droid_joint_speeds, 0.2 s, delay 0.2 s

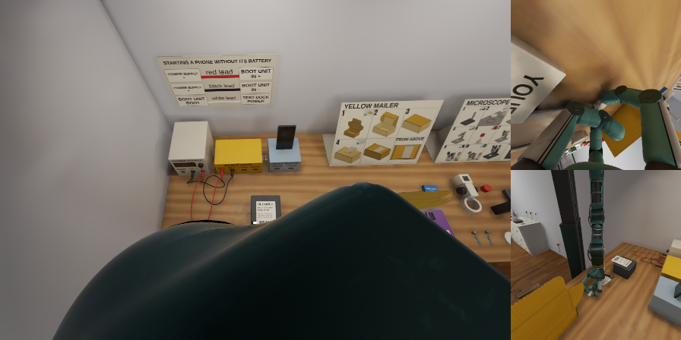R joints 92 13 60 1 -75 26, 27 -425 -2, -29 -54 -79, -38 -69 61, 25, tips 0 28 103, 15 9 137, -14 8 136. Torso joints 784. Base. Head -42 62. Camera 78 -43 900, 35 -31 -88, -67 -74 0

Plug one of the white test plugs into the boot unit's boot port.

[0.00, 0.00, 0.00, 0.00, 0.00, 0.00, 0.94, 0.000, 0.000, 0.000, 0.000, 0.000, 0.000, 0.000, 0.000, 0.000, 0.000, 0.000, 0.000, 0.00, 0.00, 0.00]
